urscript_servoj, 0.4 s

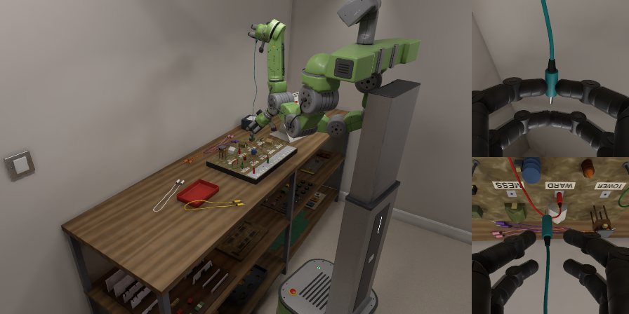R joints -24 -17 66 63 17 -86 -53, 605 -1 191, 63 14 -76, -21 98 0, 27, tips 18 -22 147, 18 21 147, -18 22 147, -18 -22 147. L joints -20 33 59 80 47 -112 -75, 614 -42 699, 85 -49 -17, 52 78 34, 6, tips 18 12 130, 18 -11 130, -18 -5 131, -18 6 131. Torso joints 820. Base. Camera -563 1240 921, 64 -61 -47, -69 -72 0
servoj([-0.4190, -0.2892, 1.1496, 1.0964, 0.3011, -1.5060, -0.9294]) # right
rq_move(200) # right
set_thumb([0.018, -0.022, 0.147]) # right
set_index([0.018, 0.021, 0.147]) # right
set_middle([-0.018, 0.022, 0.147]) # right
set_ring([-0.018, -0.022, 0.147]) # right
servoj([-0.3478, 0.5723, 1.0323, 1.3955, 0.8156, -1.9576, -1.3084]) # left
rq_move(242) # left
set_thumb([0.018, 0.012, 0.130]) # left
set_index([0.018, -0.011, 0.130]) # left
set_middle([-0.018, -0.005, 0.131]) # left
set_ring([-0.018, 0.006, 0.131]) # left
set_torso([0.820])
set_base([0.000, 0.000, 0.0000])

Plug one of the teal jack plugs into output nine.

servoj([-0.4135, -0.2755, 1.1458, 1.0867, 0.3033, -1.5038, -0.9354]) # right
rq_move(199) # right
set_thumb([0.019, -0.022, 0.147]) # right
set_index([0.018, 0.021, 0.146]) # right
set_ring([-0.018, -0.021, 0.146]) # right
servoj([-0.3485, 0.5718, 1.0339, 1.3962, 0.8160, -1.9595, -1.3074]) # left
rq_move(255) # left
set_thumb([0.018, 0.009, 0.128]) # left
set_index([0.016, -0.006, 0.127]) # left
set_middle([-0.018, 0.004, 0.126]) # left
set_ring([-0.018, -0.002, 0.127]) # left
